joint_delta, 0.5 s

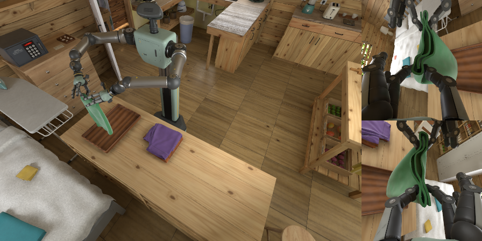R joints 84 61 -80 96 -40 13 114, 691 -198 425, 51 66 -55, 73 -1 68, 4, tips 0 -11 145, 23 78 145, 0 11 148, -23 77 145. L joints 90 29 -89 92 -35 -7 131, 696 -77 428, 49 -68 -55, -73 2 -68, 4, tips 0 7 145, 23 -77 146, 0 -15 148, -23 -78 145. Torso joints 896. Base. Camera 1117 832 1312, -53 -29 -80, -50 87 2

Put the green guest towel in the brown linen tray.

R476426483367534529437496t500522488i500500500m500463477r500500500 L473450469366558555433496t500479487i500499499m500537478r500500500 T502
